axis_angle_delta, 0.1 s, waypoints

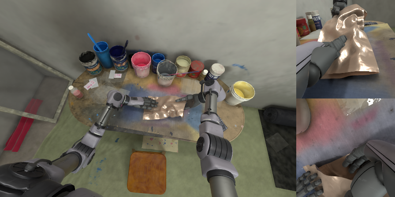R 557 -9 568, -57 81 -12, 25 3 -97, 68, tips 15 4 124, 24 89 126, 5 85 126, -15 89 122, -37 88 109. L 430 158 497, -20 -49 -85, -70 68 -22, 28, tips 56 -104 74, 30 -141 100, 5 -154 102, -20 -145 98, -44 -122 85. Base. Camera 215 26 1248, 38 18 -91, 42 -91 0

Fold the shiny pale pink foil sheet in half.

right position: -0.6 -0.5 -0.6; rotation: 0.98 0.18 -0.06 2.0; gripper: 8.1; thumb: 0.0 0.0 0.0; index: 0.0 -0.1 0.0; middle: 0.0 2.7 -0.7; ring: -0.2 1.7 -0.4; little: -0.1 0.1 -0.1
left rotation: -0.07 -0.99 -0.13 0.1; gripper: 2.9; thumb: 0.0 0.0 0.0; index: 0.0 -0.3 -0.4; middle: 0.0 0.0 0.0; ring: 0.0 0.0 0.0; little: 0.0 0.1 0.1
base: 0.0 0.0 0.0
